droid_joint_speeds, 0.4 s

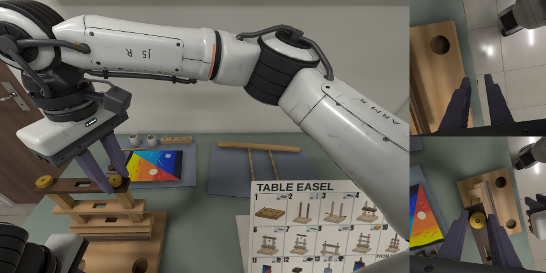R joints 103 -1 -83 80 -79 99 -144, 412 75 1085, 1 0 -100, -72 70 0, 32. L joints 96 51 -112 140 -101 76 -20, 280 180 900, 0 0 -100, -94 34 0, 24. Torso joints 398. Base. Head -20 40. Camera 150 -29 1377, 72 -26 -64, -34 -94 0

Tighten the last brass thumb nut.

[-0.01, 0.00, 0.01, -0.01, 0.00, 0.00, -0.12, 1.00, 0.00, 0.00, 0.00, 0.00, 0.00, 0.00, 0.00, 0.82, 0.000, 0.000, 0.000, 0.000, 0.00, 0.00]
